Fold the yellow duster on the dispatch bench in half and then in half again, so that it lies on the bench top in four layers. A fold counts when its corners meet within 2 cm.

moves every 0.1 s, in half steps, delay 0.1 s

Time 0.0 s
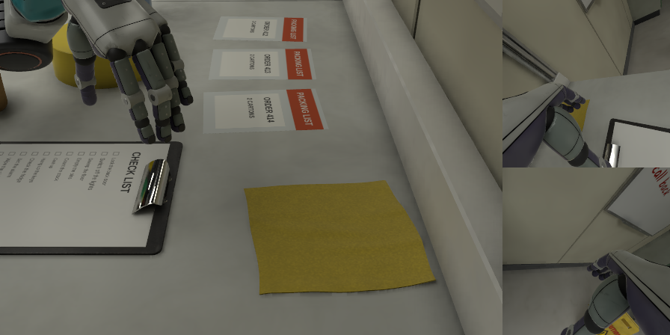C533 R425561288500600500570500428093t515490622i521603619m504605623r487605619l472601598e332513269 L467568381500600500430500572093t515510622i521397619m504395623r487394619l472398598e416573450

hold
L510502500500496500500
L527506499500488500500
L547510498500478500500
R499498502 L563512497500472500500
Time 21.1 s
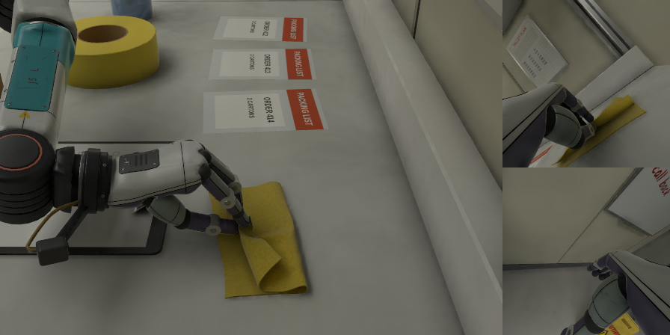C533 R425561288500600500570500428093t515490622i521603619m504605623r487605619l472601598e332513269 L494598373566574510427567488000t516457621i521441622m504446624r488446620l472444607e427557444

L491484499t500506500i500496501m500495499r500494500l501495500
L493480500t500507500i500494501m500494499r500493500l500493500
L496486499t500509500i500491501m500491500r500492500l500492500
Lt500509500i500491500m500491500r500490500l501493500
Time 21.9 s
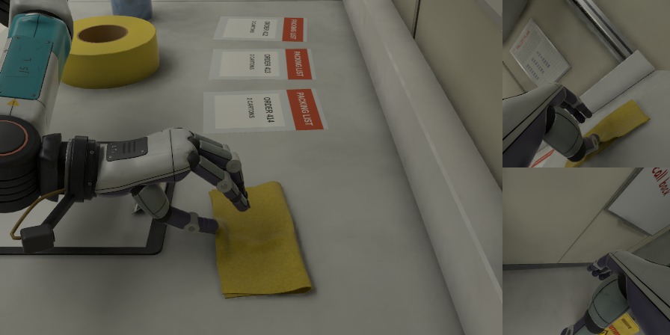C533 R425561288500600500570500428093t515490622i521603619m504605623r487605619l472601598e332513269 L492594372566574510427567488029t515474622i521430623m504430623r488429620l473429608e427556444

L501496503502508504500i500499500l500498500
L503492502500514507500t500502500i500498500m500499500r500499500
L505490503499522512500t500502500i500498500m500498500r500498500l500498500
L508488506500528517500i500498500
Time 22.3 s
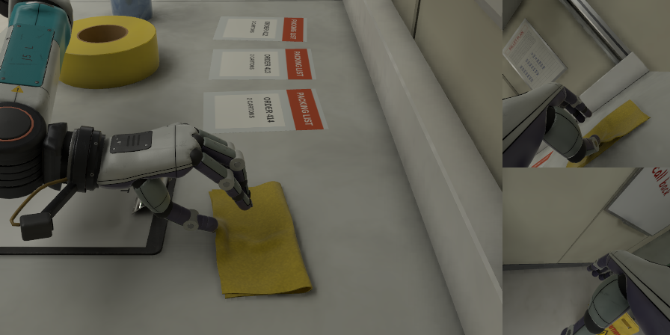C533 R425561288500600500570500428093t515490622i521603619m504605623r487605619l472601598e332513269 L492593372564577505423564495032t515476622i521429623m504429623r487428620l473427608e426553447

L508486506502530518500t500503500i500498500m500497500r500497500l500497500
L507486505500530517500t500502500m500498500r500498500
L507488505500532517500t500503500i500497500m500497500r500497500l500497500
L507490505503532517500i500498500m500499500r500499500
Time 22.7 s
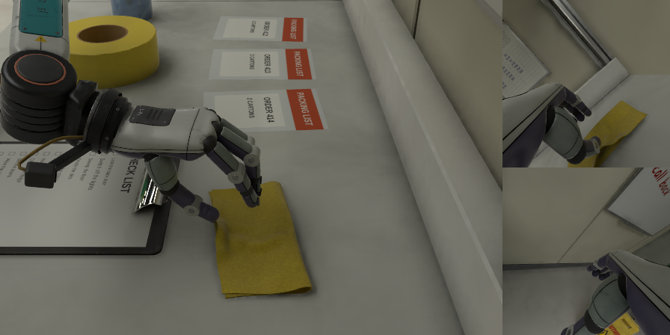C533 R425561288500600500570500428093t515490622i521603619m504605623r487605619l472601598e332513269 L494591373554584495417554511037t515478622i521427623m504426623r487426620l473424607e422543455

L507492505505530513500t500503500i500497500m500498500r500498500l500497500
L508496503509532511500t500502500l500499500
L508498503510532510500t500503500i500497500m500497500r500497500l500498500
L505498503510532510500t500502500i500499500m500498500r500498500
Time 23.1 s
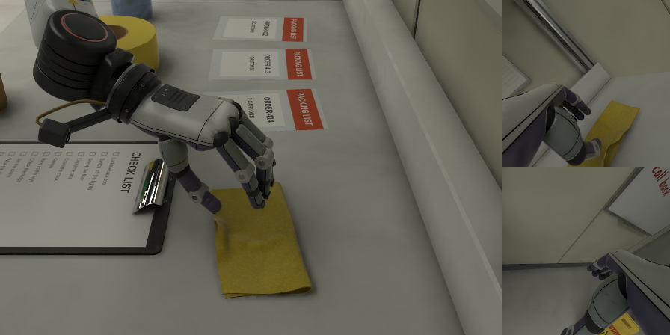C533 R425561288500600500570500428093t515490622i521603619m504605623r487605619l472601598e332513269 L495590373542590487417544535042t515481622i521424623m504424623r487424620l473422607e419537460

L505498503510532510500t500503500i500498500m500497500r500497500l500497499
L508498503510532510500t500501500m500499500r500499500l500498500
L506500502510532510500t500503500i500497500m500498500r500497500l500497499
L506500502510532510500t500502500i500498500r500499500l500499500
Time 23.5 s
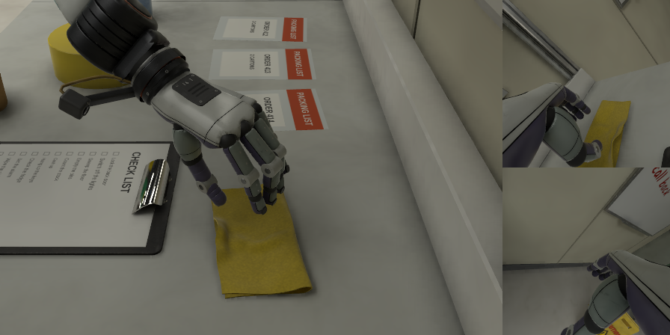C533 R425561288500600500570500428093t515490622i521603619m504605623r487605619l472601598e332513269 L496590374531594486427533560047t515483622i521422623m504421623r487421620l473419607e418535461

L506500502510532510500t500503500i500497500m500497500r500497500l500498499
L506498502510532510500
L506498502510532510500t501503500i500497500m500497500r500497500l500497499
L504500501510532510500
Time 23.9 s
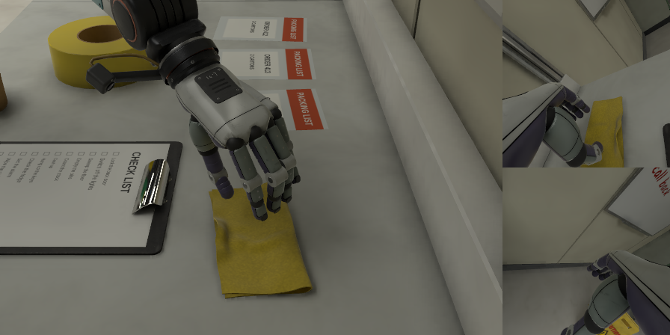C533 R425561288500600500570500428093t515490622i521603619m504605623r487605619l472601598e332513269 L497590374522597487440524576052t514486622i521419623m504419623r487418620l473417606e419537459

L504500501510534510500t500503500i500498500m500498500r500497500l500497499
L506498499510534510500t500502500i500498500m500498500
L506500499512532508500t500502500i500498500m500497500r500497500l500498499
L506500502512532508500t500502500i500498500e528520459
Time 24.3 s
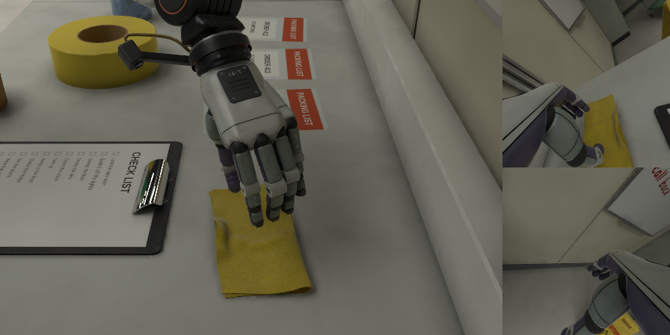C533 R425561288500600500570500428093t515490622i521603619m504605623r487605619l472601598e332513269 L499591374510599491463512592058t515489622i521416623m504416623r487415620l472414605e423542454

L506500502512532511500t500502500i500498500m500498500r500498500l500498499
L506498499510530510500t500502500i500498500
L503500499509526508500t500502500i500498500m500498500r500498500
L502498501507520505500
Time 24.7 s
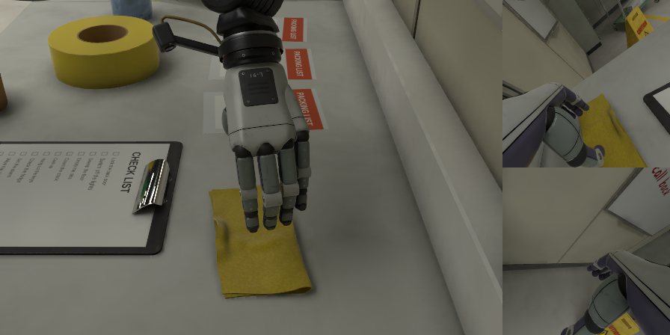C533 R425561288500600500570500428093t515490622i521603619m504605623r487605619l472601598e332513269 L500591375502600498485502599063t515491622i521413623m504414623r487413620l472412604e429547444

L500498500503510502500
L500500500
hold
hold
hold
